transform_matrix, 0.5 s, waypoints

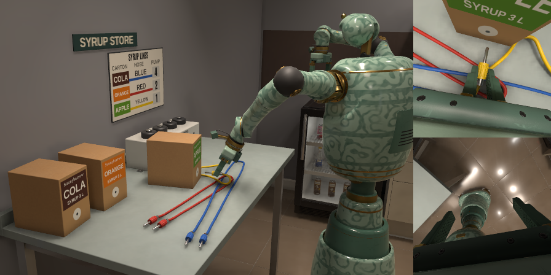R 430 -200 1201, 0 0 -100, 0 -100 0, 110. L 257 585 910, 35 30 -89, 66 -75 1, 16. Base. Camera -873 1468 1460, 77 -57 -28, -59 -81 1
right matrix: 1.000 0.000 -0.001 0.430 0.000 -1.000 0.000 -0.200 -0.001 0.000 -1.000 1.201; gripper: 0.110
left matrix: 0.664 0.659 0.354 0.257 0.589 -0.752 0.296 0.585 0.461 0.012 -0.887 0.910; gripper: 0.016
base: 0.000 0.000 0.000

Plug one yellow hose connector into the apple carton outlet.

right matrix: 1.000 0.000 -0.001 0.430 0.000 -1.000 0.000 -0.200 -0.001 0.000 -1.000 1.202
left matrix: 0.657 0.659 0.366 0.264 0.580 -0.752 0.312 0.595 0.481 0.008 -0.877 0.910; gripper: 0.000
